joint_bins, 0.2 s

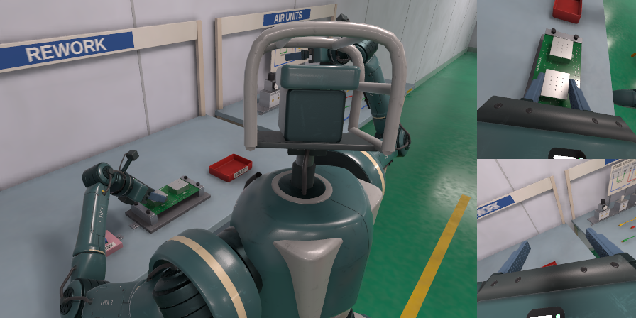R joints 10 82 58 119 -106 90 30, 361 -481 430, 95 -19 -26, -21 -98 -6, 110. L joints 54 16 -38 83 -101 82 -43, 531 -15 63, 3 -75 -66, -100 -4 0, 46. Torso joints 316. Base. Camera -220 422 655, 60 -64 -49, -72 -69 1

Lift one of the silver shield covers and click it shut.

128 128 128 128 128 128 128 255 129 128 128 128 128 129 129 83 128 128 128 128
